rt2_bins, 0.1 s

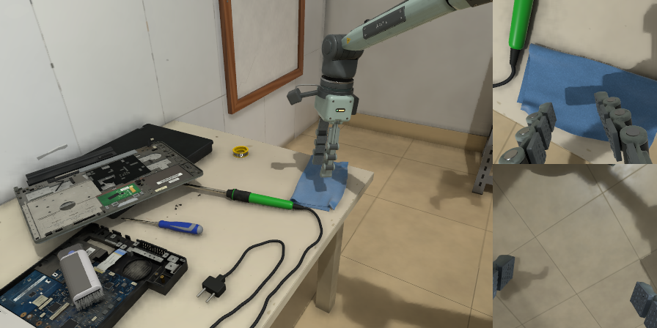R 548 90 189, 0 0 -100, 0 100 0, 116. L 481 649 69, -2 11 -99, 100 -5 -3, 45. Camera -154 906 465, 85 -12 -50, -17 -98 -5

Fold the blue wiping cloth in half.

0 128 128 128 128 128 128 0 131 127 125 127 128 111 156
